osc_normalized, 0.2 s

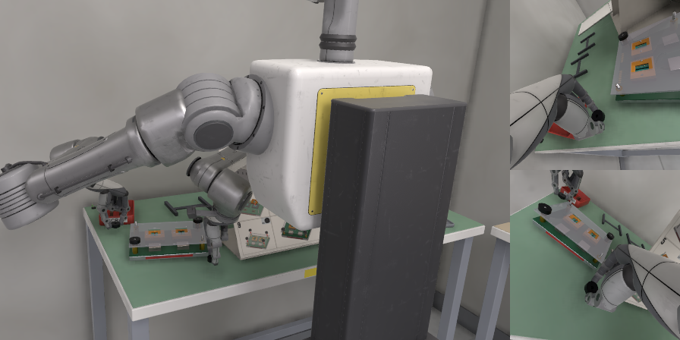R 317 118 40, 0 0 -100, 97 -24 1, 11, tips 15 31 134, 16 69 135, 7 48 68, -11 46 61. L 615 286 38, 0 0 -100, -32 95 0, 10, tips 16 -34 134, 16 -72 135, 7 -48 68, -11 -45 61. Base. Camera -638 564 589, 83 -48 -30, -49 -87 4

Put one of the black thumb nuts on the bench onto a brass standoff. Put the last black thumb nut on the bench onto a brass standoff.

[0.000, 0.000, 0.000, 0.000, 0.000, 0.000, 1.00, 0.000, 0.000, 0.000, 0.000, 0.000, 0.000, 0.000, 0.000, 0.000, 0.000, 0.000, 0.000, 0.001, -0.003, 0.002, 0.000, 0.000, 0.000, 1.00, 0.000, 0.000, 0.000, 0.000, 0.000, 0.000, 0.000, 0.000, 0.000, -0.006, -0.009, -0.001, 0.000, 0.000, 0.000]
